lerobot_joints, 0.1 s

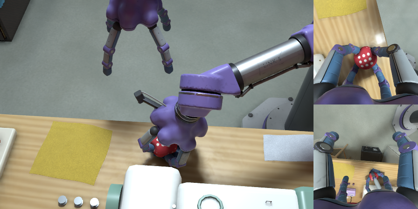R joints 46 -6 67 116 147 22, 709 -204 934, 0 0 -100, -19 98 0, 195, tips 0 -110 179, 109 0 179, 0 109 179, -109 0 179. L joints 55 -13 27 30 -84 110, 781 14 801, 16 -27 -95, -25 -94 22, 51, tips 0 36 179, 37 0 179, 0 -35 179, -35 0 179. Camera 1055 424 1639, -32 -50 -80, -82 57 -3
{"right_j1.pos": 45.6, "right_j2.pos": -5.6, "right_j3.pos": 66.5, "right_j4.pos": 116.5, "right_j5.pos": 146.9, "right_j6.pos": 22.0, "right_grip.pos": 100, "right_thumb_x.pos": 0.0, "right_thumb_y.pos": -109.6, "right_thumb_z.pos": 178.9, "right_index_x.pos": 109.4, "right_index_y.pos": 0.0, "right_index_z.pos": 179.0, "right_middle_x.pos": 0.0, "right_middle_y.pos": 109.4, "right_middle_z.pos": 179.0, "right_ring_x.pos": -109.4, "right_ring_y.pos": 0.0, "right_ring_z.pos": 179.0, "left_j1.pos": 54.9, "left_j2.pos": -13.5, "left_j3.pos": 27.3, "left_j4.pos": 30.3, "left_j5.pos": -84.0, "left_j6.pos": 109.6, "left_grip.pos": 26, "left_thumb_x.pos": 0.0, "left_thumb_y.pos": 35.5, "left_thumb_z.pos": 179.0, "left_index_x.pos": 37.1, "left_index_y.pos": -0.4, "left_index_z.pos": 179.5, "left_middle_x.pos": -0.3, "left_middle_y.pos": -35.4, "left_middle_z.pos": 179.2, "left_ring_x.pos": -34.8, "left_ring_y.pos": -0.3, "left_ring_z.pos": 179.0}

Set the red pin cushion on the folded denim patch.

{"right_j1.pos": 45.6, "right_j2.pos": -5.6, "right_j3.pos": 66.5, "right_j4.pos": 116.5, "right_j5.pos": 146.9, "right_j6.pos": 22.0, "right_grip.pos": 100, "right_thumb_x.pos": 0.0, "right_thumb_y.pos": -109.6, "right_thumb_z.pos": 178.9, "right_index_x.pos": 109.3, "right_index_y.pos": 0.0, "right_index_z.pos": 179.0, "right_middle_x.pos": 0.0, "right_middle_y.pos": 109.3, "right_middle_z.pos": 179.0, "right_ring_x.pos": -109.3, "right_ring_y.pos": 0.0, "right_ring_z.pos": 179.0, "left_j1.pos": 55.3, "left_j2.pos": -13.7, "left_j3.pos": 26.1, "left_j4.pos": 29.8, "left_j5.pos": -82.8, "left_j6.pos": 109.3, "left_grip.pos": 19, "left_thumb_x.pos": 0.0, "left_thumb_y.pos": 32.1, "left_thumb_z.pos": 178.0, "left_index_x.pos": 31.9, "left_index_y.pos": 0.3, "left_index_z.pos": 177.5, "left_middle_x.pos": 0.4, "left_middle_y.pos": -32.2, "left_middle_z.pos": 178.2, "left_ring_x.pos": -31.6, "left_ring_y.pos": -0.3, "left_ring_z.pos": 177.9}
